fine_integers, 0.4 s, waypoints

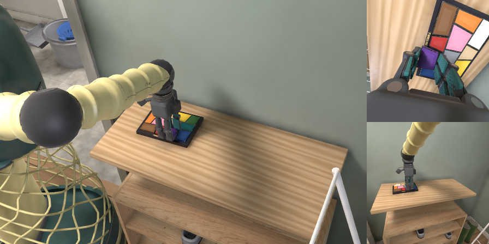R 616 -57 49, 0 0 -100, 35 94 0, 43. Base. Camera 840 -1040 1076, -12 70 -71, 99 8 -10
61567,-5654,4917,5524,30925,5,4274,0,0,0

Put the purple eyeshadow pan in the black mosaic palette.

61457,-5628,4677,5544,30921,8,3873,20,1,0
